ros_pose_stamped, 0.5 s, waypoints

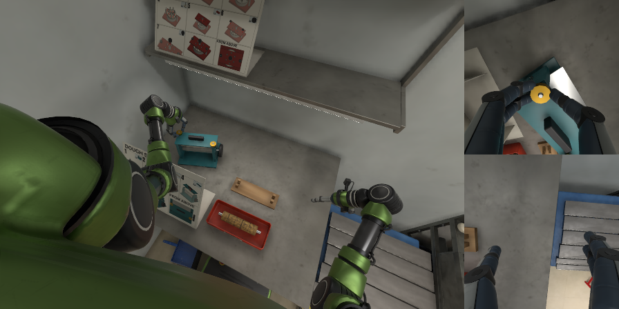R 518 -239 1003, 17 0 -98, 17 -98 3, 126, tips 0 -75 146, 12 74 147, -12 74 147. L 558 565 1020, 0 0 -100, 94 -35 0, 22, tips 0 20 145, 12 -18 146, -12 -20 146. Base. Head 26 57. Camera 98 32 1808, 48 23 -84, 44 -90 0
right_pose: {position: {x: 0.5180, y: -0.2388, z: 1.0031}, orientation: {x: 0.992, y: 0.087, z: 0.087, w: 0.008}}
right_gripper: {position: 0.1261}
right_thumb: {thumb_x: 0.0000, thumb_y: -0.0749, thumb_z: 0.1456}
right_index: {index_x: 0.0115, index_y: 0.0736, index_z: 0.1467}
right_middle: {middle_x: -0.0115, middle_y: 0.0736, middle_z: 0.1467}
left_pose: {position: {x: 0.5581, y: 0.5647, z: 1.0205}, orientation: {x: 0.822, y: 0.569, z: -0.001, w: 0.001}}
left_gripper: {position: 0.0216}
left_thumb: {thumb_x: 0.0000, thumb_y: 0.0197, thumb_z: 0.1448}
left_index: {index_x: 0.0115, index_y: -0.0178, index_z: 0.1464}
left_middle: {middle_x: -0.0115, middle_y: -0.0202, middle_z: 0.1460}
base: {forward: 0.0000, left: 0.0000, turn_left: 0.000}
head: {pan: 0.451, tilt: 0.999}

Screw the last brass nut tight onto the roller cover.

right_pose: {position: {x: 0.5179, y: -0.2390, z: 1.0031}, orientation: {x: 0.992, y: 0.087, z: 0.088, w: 0.007}}
left_pose: {position: {x: 0.5573, y: 0.5644, z: 1.0202}, orientation: {x: 0.925, y: 0.380, z: 0.000, w: 0.000}}
left_gripper: {position: 0.0060}
left_thumb: {thumb_x: 0.0000, thumb_y: 0.0057, thumb_z: 0.1398}
left_index: {index_x: 0.0115, index_y: -0.0074, index_z: 0.1433}
left_middle: {middle_x: -0.0115, middle_y: -0.0108, middle_z: 0.1429}
base: {forward: 0.0001, left: 0.0000, turn_left: 0.000}
head: {pan: 0.448, tilt: 0.999}
